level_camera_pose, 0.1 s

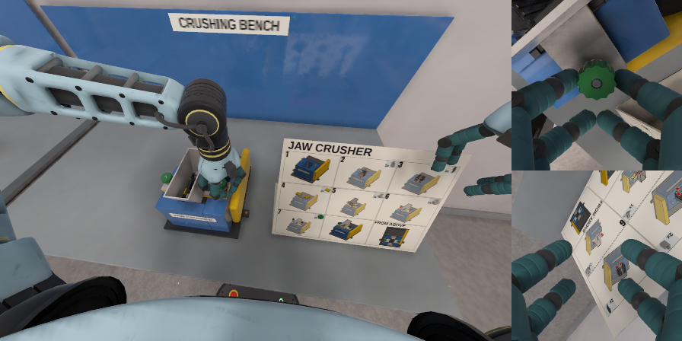R 355 235 173, 1 100 0, -42 0 91, 36, tips 19 -26 131, 19 26 131, -19 26 131, -19 -26 131. L -76 368 227, 0 100 1, 69 -1 72, 24, tips 19 20 131, 19 -20 131, -19 -8 128, -19 8 128. Camera 549, 0 80 61, 100 0 0
R589559293501600500458500591036t500500500i500500500m500500500r500500500 L481592307500600501569499572024t500500500i500500500m500500500r500500500

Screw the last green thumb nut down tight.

R589559293501600500458500591037t500500501r500501500 L482592308500600501540500592028t501503500i500497500m500494501r500506501
